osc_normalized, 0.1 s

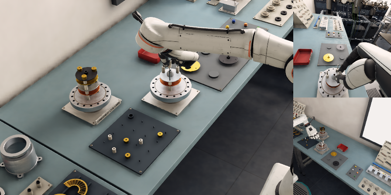R 592 -97 183, 37 -21 -91, -49 -87 0, 0, tips 22 52 177, 23 80 178, 9 64 89, -14 61 79, -31 60 72. Base. Camera 3 968 1079, 41 -63 -66, -86 -51 -5

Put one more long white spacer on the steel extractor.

[-0.003, 0.001, -0.005, 0.000, 0.000, 0.000, 0.99, 0.000, 0.000, 0.000, 0.000, 0.000, 0.000, 0.000, 0.000, 0.000, 0.000, 0.000, 0.000, 0.000, 0.000, 0.000, 0.000, 0.000, 0.000]
